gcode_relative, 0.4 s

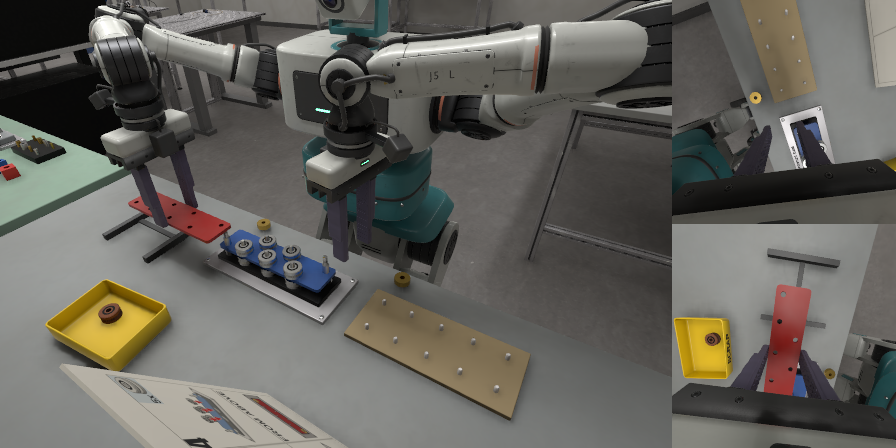R 418 -185 104, 0 -1 -100, -100 2 0, 56. L 335 140 98, 0 -1 -100, 99 -17 0, 46. Base. Camera 741 391 492, -66 -46 -60, -54 84 -5

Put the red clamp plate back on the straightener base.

T1 G91 G1 X-19.6 Y86.5 Z-0.1 A0.0 B0.0 C0.0 S45.7
T2 G91 G1 X-32.2 Y45.3 Z-5.1 A0.1 B-0.1 C45.0 S46.0
